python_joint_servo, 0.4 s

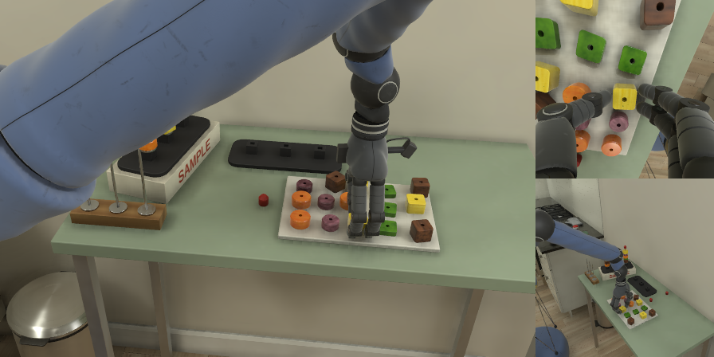R joints -8 124 -24 112 -49 20 -69, 497 -729 35, -2 0 -100, -100 -7 2, 38, tips 0 -31 176, 15 29 178, -15 29 178. Torso joints 605. Base. Camera -336 -565 674, 83 0 -56, 1 -100 1
arm.servo_j([-0.134, 2.167, -0.410, 1.962, -0.856, 0.355, -1.209])
arm.gripper.move(0.038)
arm.move_thumb(0.000, -0.031, 0.176)
arm.move_index(0.015, 0.029, 0.178)
arm.move_middle(-0.015, 0.029, 0.178)
torso.move(0.605)
base.move(0.000, 0.000, 0.000)

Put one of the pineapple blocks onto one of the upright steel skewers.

arm.gripper.move(0.029)
arm.move_thumb(0.000, -0.027, 0.176)
arm.move_index(0.015, 0.025, 0.178)
arm.move_middle(-0.015, 0.025, 0.178)
